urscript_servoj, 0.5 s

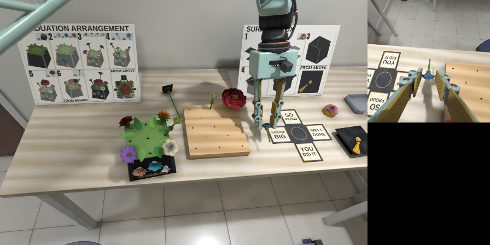R joints 6 65 71 -29 63 -31, 893 -239 105, -29 -40 -87, -69 71 -10, 38. Torso joints 244. Base. Camera 340 -270 671, 50 35 -80, 63 -77 6
servoj([0.1066, 1.1329, 1.2441, -0.5069, 1.0935, -0.5411])
rq_move(199)
set_torso([0.244])
set_base([0.000, 0.000, 0.0000])

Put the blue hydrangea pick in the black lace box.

servoj([0.1284, 1.0571, 1.3040, -0.3997, 1.1073, -0.2437])
rq_move(220)
